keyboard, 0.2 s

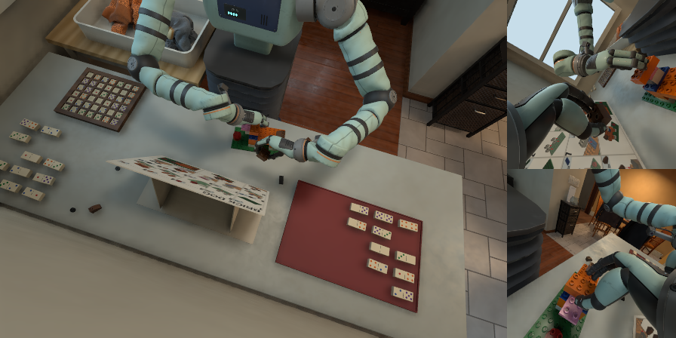R 49 725 480, 11 94 34, 99 -7 -14, 41, tips 13 12 104, 18 66 106, 4 65 106. L 77 684 343, -45 89 0, 82 42 -39, 26, tips 13 -19 104, 17 -57 105, 3 -58 105. Base. Camera 1597, 6 92 39, 100 -6 0

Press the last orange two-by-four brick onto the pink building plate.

R> a15 r12 s1 e4 x1 L> x15
